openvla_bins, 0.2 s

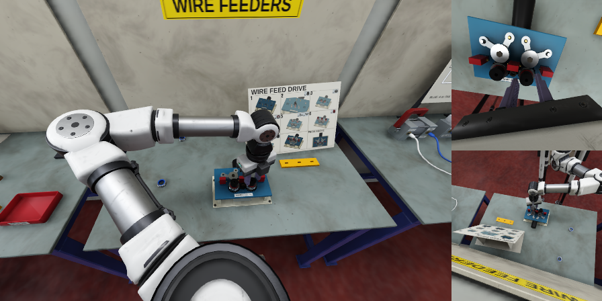R 91 95 576, 0 69 73, 88 -34 32, 33. Base. Head -4 47. Camera 599, 0 -69 -73

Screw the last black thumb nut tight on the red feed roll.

128 128 128 128 65 62 77 128 128 128 128 128
